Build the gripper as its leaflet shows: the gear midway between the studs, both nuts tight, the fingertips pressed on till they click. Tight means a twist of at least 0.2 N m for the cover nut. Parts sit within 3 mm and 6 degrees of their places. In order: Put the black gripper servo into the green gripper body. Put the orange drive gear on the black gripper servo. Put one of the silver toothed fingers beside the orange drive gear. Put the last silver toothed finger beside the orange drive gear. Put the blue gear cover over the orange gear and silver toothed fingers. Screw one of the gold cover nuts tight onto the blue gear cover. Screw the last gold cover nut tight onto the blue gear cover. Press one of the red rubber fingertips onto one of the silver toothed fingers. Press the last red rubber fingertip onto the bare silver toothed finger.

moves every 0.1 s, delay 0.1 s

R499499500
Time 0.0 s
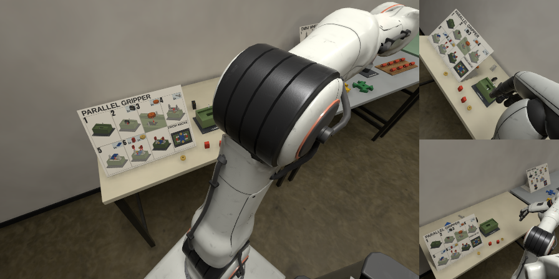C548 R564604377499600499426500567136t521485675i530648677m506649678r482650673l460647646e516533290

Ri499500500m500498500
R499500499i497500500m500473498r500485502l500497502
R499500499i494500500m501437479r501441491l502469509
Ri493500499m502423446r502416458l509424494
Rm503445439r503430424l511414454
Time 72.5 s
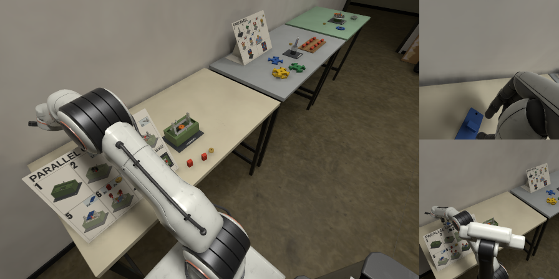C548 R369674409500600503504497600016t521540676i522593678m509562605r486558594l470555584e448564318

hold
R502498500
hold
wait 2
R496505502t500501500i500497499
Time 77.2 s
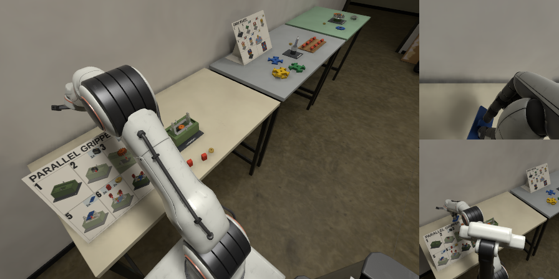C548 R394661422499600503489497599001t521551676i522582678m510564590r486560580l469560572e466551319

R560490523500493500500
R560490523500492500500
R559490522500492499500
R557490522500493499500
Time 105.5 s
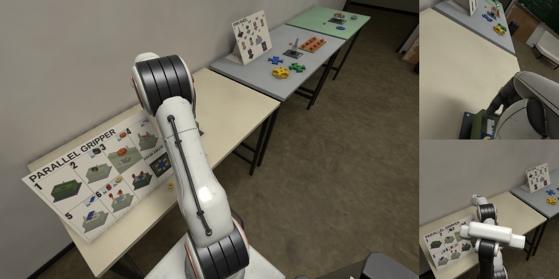C548 R465666438499600500588501548028t524531677i521599678m509562605r486557593l470555585e478555333

R476499495500476499500t497509499
R483499479500471499500t498501500
R501498476501470500500t499496501
R517498490501470500500
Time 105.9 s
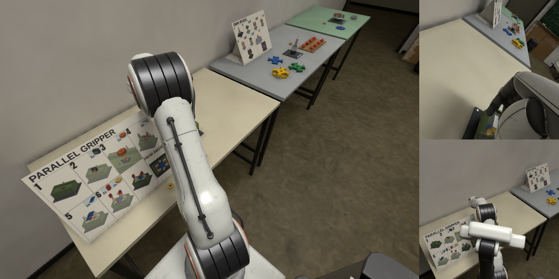C548 R459666433500600500563500578022t521537676i521599678m509562605r486557593l470555585e481548324

R519498502
R506499505500507501500t500499500
R497499506500524501500
R499500510500530500500t501505499
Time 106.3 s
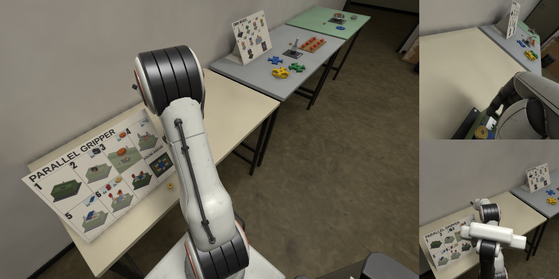C548 R462666435499600499564501577030t519529677i521599678m509562605r486557593l470555585e482548325

R507499512500530500500t503507499
R516499509500530500500t503509499
R508499505t501511498
R486500504500493499500t498512498
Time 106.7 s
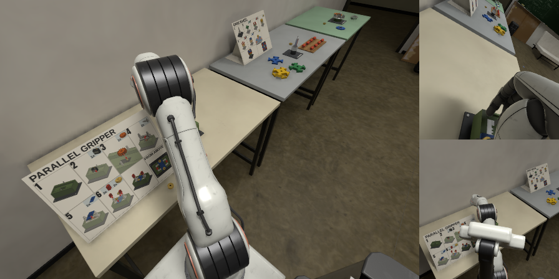C548 R465666438499600500588501548027t525532677i521599678m509562605r486557593l470555585e478555333

R476499495500476499500t497508499
R483498479501471499500t498500500
R500498476501470500500t499496501
R517498489501470501500t499495501
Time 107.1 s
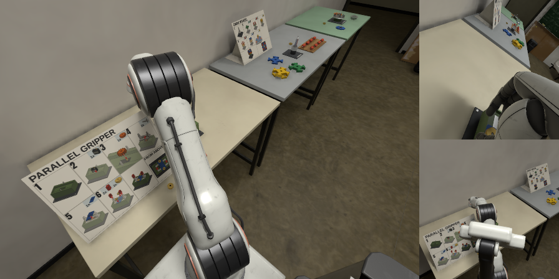C548 R459666433501600500563500578022t522537676i521599678m509562605r486557593l470555585e481548325

R519499502
R506499505500507501500
R497499507500524500500
R499499511500530500500t501505499
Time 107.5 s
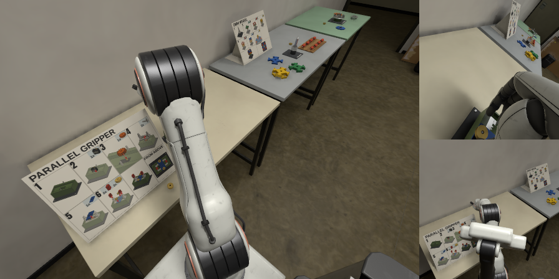C548 R462666435500600500564501577030t519529677i521599678m509562605r486557593l470555585e482548325

R507499511500530500500t503507499
R516499508500530500500t503509499
R509499505t501511498
R486500505500493499500t498512498
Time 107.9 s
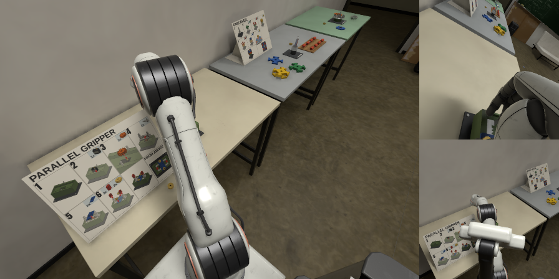C548 R465666438499600500588501548027t525532677i521599678m509562605r486557593l470555585e478555333

R475499495500476499500t496508499
R482498479501470499500t498500500
R501498476501470500500t499496501
R518498489501471501500t500495501
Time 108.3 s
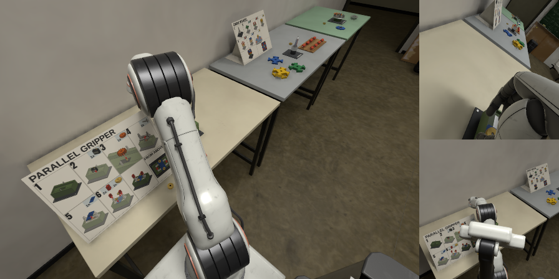C548 R459666433501600500563500578022t521537676i521599678m509562605r486557593l470555585e481548325

R519499502500484501500
R505499505500508501500
R497499507500524501500
R499499510500529500500t501505499
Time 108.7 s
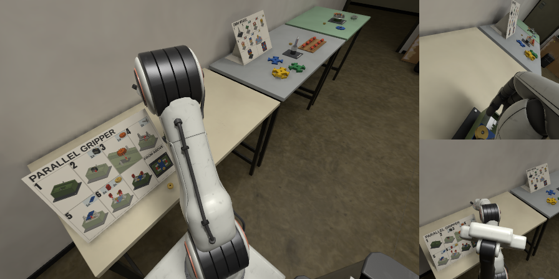C548 R462666435499600500564501577030t520529677i521599678m509562605r486557593l470555585e482548325

R508499511500530500500t502507499
R516500508500530500500t501509499
R508499505t500510498
R486499505500493499500t497511498
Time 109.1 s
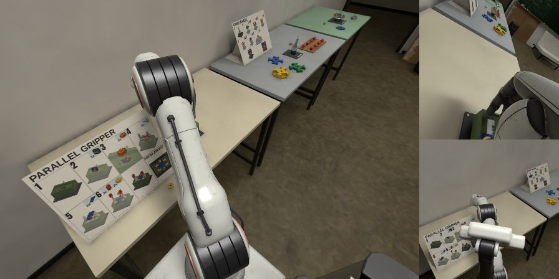C548 R465666438499600500588501548027t524532677i521599678m509562605r486557593l470555585e478555333

R477499503500483499500t497508498
R485499501500489499500t499501500
Rt500497501
R500499499t500495501
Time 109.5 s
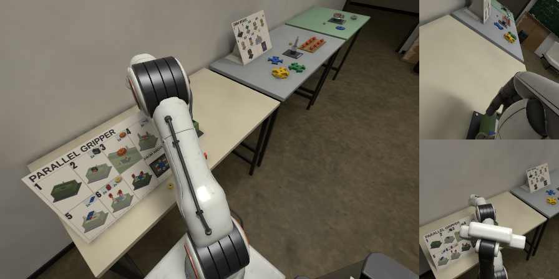C548 R459666440500600499579500561022t521537676i521599678m509562605r486557593l470555585e477555332

hold
hold
R500499485500488500500
R501499473500475500500
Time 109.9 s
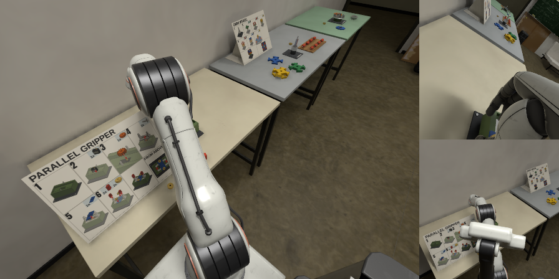C548 R459666437500600499575500566025t521534676i521599678m509562605r486557593l470555585e478553329

R511497480501471500500
R520498497501475500500
R512499505500495501500
R500499505500517501500
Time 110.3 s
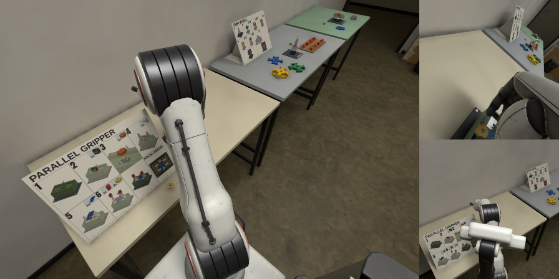C548 R463666434500600500553500585030t521529677i521599678m509562605r486557593l470555585e484546323

R497499508500528500500t500505500
R502499512500530500500t502506500
R512499510500530500500t502508499
R515500507500526500500t502511499
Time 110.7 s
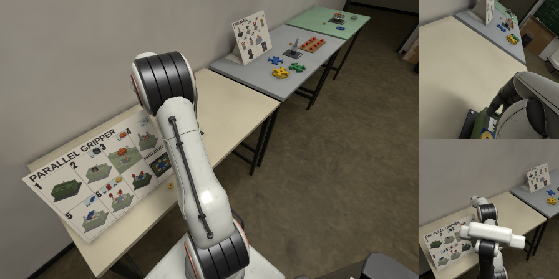C548 R464666437499600500583501556032t523527678i521599678m509562605r486557593l470555585e479553331

R498500505500505499500t499512498
R478499502500483499500t497511498
R477498487500472499500t497506499
R491498474500470500500t499498500
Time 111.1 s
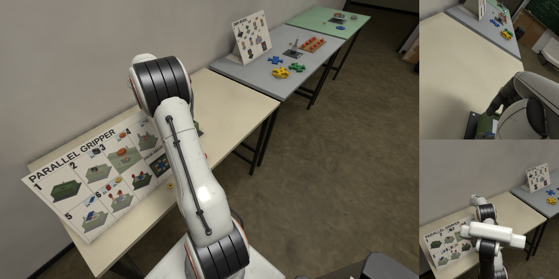C548 R459666437500600499575500566020t522539676i521599678m509562605r486557593l470555585e478553329

R509498481501470501500t500495501
R520498497501475501500
R513499505500495501500
R500499506500517501500t499501500
